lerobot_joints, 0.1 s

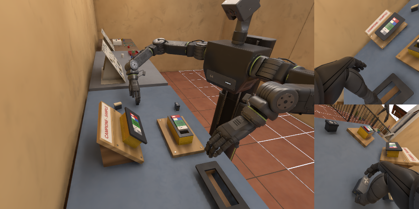R joints 86 70 -102 94 121 -52 -64, 485 -302 39, 0 0 -100, 30 95 0, 57, tips 13 5 105, 20 75 106, 5 74 105, -9 34 55, -18 33 50. L joints 116 77 -112 110 -92 55 -166, 510 326 178, -1 0 -100, -93 36 1, 81, tips 13 10 103, 18 -89 104, 3 -90 105, -11 -90 102, -24 -88 86. Torso joints 696. Base. Camera 888 514 539, -49 -71 -51, -84 54 4
{"right_j1.pos": 85.6, "right_j2.pos": 70.0, "right_j3.pos": -102.4, "right_j4.pos": 94.3, "right_j5.pos": 121.5, "right_j6.pos": -52.1, "right_j7.pos": -63.7, "right_grip.pos": 70, "right_thumb_x.pos": 12.7, "right_thumb_y.pos": 5.1, "right_thumb_z.pos": 104.8, "right_index_x.pos": 20.1, "right_index_y.pos": 74.9, "right_index_z.pos": 105.7, "right_middle_x.pos": 5.5, "right_middle_y.pos": 73.7, "right_middle_z.pos": 105.2, "right_ring_x.pos": -8.6, "right_ring_y.pos": 34.0, "right_ring_z.pos": 55.1, "right_little_x.pos": -17.9, "right_little_y.pos": 32.5, "right_little_z.pos": 49.9, "left_j1.pos": 115.6, "left_j2.pos": 77.1, "left_j3.pos": -111.9, "left_j4.pos": 110.3, "left_j5.pos": -92.0, "left_j6.pos": 55.0, "left_j7.pos": -166.0, "left_grip.pos": 100, "left_thumb_x.pos": 12.6, "left_thumb_y.pos": 10.3, "left_thumb_z.pos": 103.3, "left_index_x.pos": 17.7, "left_index_y.pos": -89.0, "left_index_z.pos": 104.3, "left_middle_x.pos": 3.3, "left_middle_y.pos": -89.5, "left_middle_z.pos": 105.2, "left_ring_x.pos": -10.5, "left_ring_y.pos": -90.1, "left_ring_z.pos": 102.1, "left_little_x.pos": -23.7, "left_little_y.pos": -87.9, "left_little_z.pos": 85.7, "t1.pos": 696.2, "forward.pos": 0.0, "left.pos": 0.0, "turn_left.pos": 0.0}

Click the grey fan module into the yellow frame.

{"right_j1.pos": 85.6, "right_j2.pos": 70.0, "right_j3.pos": -102.4, "right_j4.pos": 94.4, "right_j5.pos": 121.4, "right_j6.pos": -52.0, "right_j7.pos": -63.5, "right_grip.pos": 62, "right_thumb_x.pos": 12.6, "right_thumb_y.pos": 9.1, "right_thumb_z.pos": 104.8, "right_index_x.pos": 20.1, "right_index_y.pos": 72.7, "right_index_z.pos": 105.7, "right_middle_x.pos": 5.5, "right_middle_y.pos": 68.7, "right_middle_z.pos": 105.2, "right_ring_x.pos": -8.6, "right_ring_y.pos": 34.0, "right_ring_z.pos": 56.2, "right_little_x.pos": -17.9, "right_little_y.pos": 33.3, "right_little_z.pos": 50.1, "left_j1.pos": 115.5, "left_j2.pos": 77.1, "left_j3.pos": -111.9, "left_j4.pos": 110.3, "left_j5.pos": -92.0, "left_j6.pos": 55.0, "left_j7.pos": -166.0, "left_grip.pos": 100, "left_thumb_x.pos": 12.6, "left_thumb_y.pos": 10.3, "left_thumb_z.pos": 103.3, "left_index_x.pos": 17.8, "left_index_y.pos": -89.0, "left_index_z.pos": 104.3, "left_middle_x.pos": 3.3, "left_middle_y.pos": -89.5, "left_middle_z.pos": 105.2, "left_ring_x.pos": -10.6, "left_ring_y.pos": -90.1, "left_ring_z.pos": 102.1, "left_little_x.pos": -23.7, "left_little_y.pos": -87.9, "left_little_z.pos": 85.7, "t1.pos": 696.2, "forward.pos": 0.0, "left.pos": 0.2, "turn_left.pos": 0.0}
